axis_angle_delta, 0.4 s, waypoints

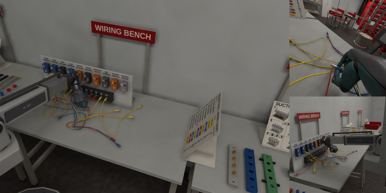R 637 1 67, 23 -23 -95, -71 -71 0, 0, tips 18 35 104, 19 59 104, 7 32 75, -8 29 68, -17 31 59. Base. Camera -146 -984 1047, 68 44 -58, 58 -81 6

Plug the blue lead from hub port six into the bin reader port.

position: 1.6 -5.7 1.7; rotation: -0.10 -0.06 -0.99 0.5; gripper: 0.0; thumb: 0.0 0.4 -0.2; index: 0.1 -0.6 -0.3; middle: 0.0 0.0 -0.4; ring: 0.0 0.0 -0.4; little: 0.1 0.0 -0.2
base: 0.0 0.0 0.0
